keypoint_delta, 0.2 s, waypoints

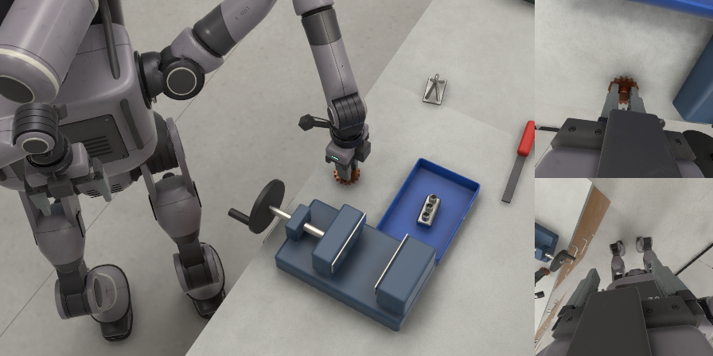R -427 1168 697, 0 100 0, -98 0 -21, 94. L 43 1479 926, 0 100 0, -54 0 -84, 20. Camera 1507, -7 85 52, 100 9 0

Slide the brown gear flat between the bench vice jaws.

R499500500 L501465500512501517490501483
